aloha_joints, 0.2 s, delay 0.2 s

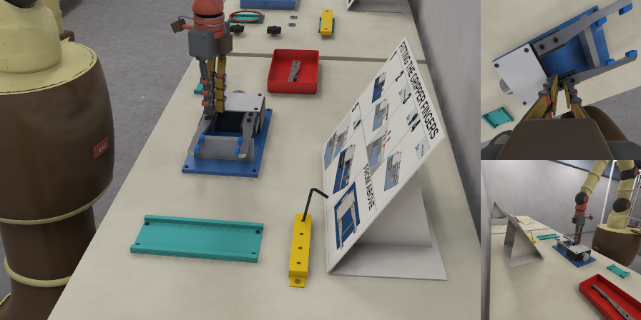R joints -9 3 39 109 0 30 18, 458 70 91, 0 -1 -100, -15 -99 1, 14. Torso joints 254. Base. Camera 984 -1097 691, -32 80 -50, 93 36 -1
[-0.162, 0.044, 0.679, 1.901, -0.008, 0.517, 0.321, 0.10, 0.254, 0.000, 0.000, 0.000]

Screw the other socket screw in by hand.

[-0.169, 0.042, 0.679, 1.903, 0.002, 0.515, -0.431, 0.10, 0.254, 0.000, 0.000, 0.000]
